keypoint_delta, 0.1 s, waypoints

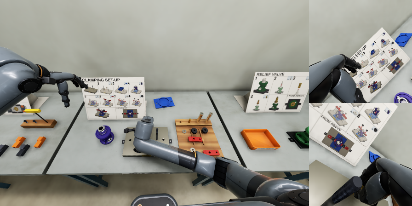R -51 632 372, 0 100 5, 11 -5 99, 1, tips 17 36 123, 24 51 124, 6 56 125, -13 42 57. L -347 340 370, 0 100 0, -16 0 -99, 96, tips 17 13 122, 29 -106 123, 6 -107 125, -18 -107 121. Base. Head -4 47. Camera 686, 0 73 68, 100 0 0

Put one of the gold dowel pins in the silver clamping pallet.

R502501504498499499498500490t501510497i499496498m500492496r500499501 L500500500t500500500i500500500m500500500 B500500501 E495501
